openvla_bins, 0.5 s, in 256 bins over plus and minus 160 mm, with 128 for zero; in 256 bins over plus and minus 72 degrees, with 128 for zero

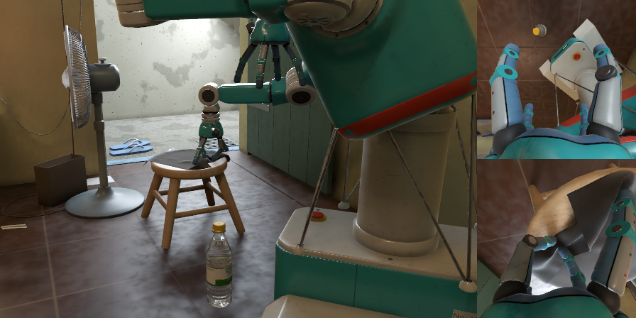R -90 -3 1490, 0 96 29, -85 -15 50, 9, tips 0 -10 122, 92 0 112, 0 13 121, -92 0 112. L 67 -172 966, 0 96 28, 33 -27 90, 126, tips 0 73 123, 73 0 123, 0 -73 123, -73 0 123. Camera 670, 1 -96 -28

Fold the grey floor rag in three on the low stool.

130 115 123 128 128 128 30 128 126 128 129 128 127 128 130 129 126 128 127 128 128 128 128 128 128 255 128 128 128 128 128 128 128 128 128 128 128 128
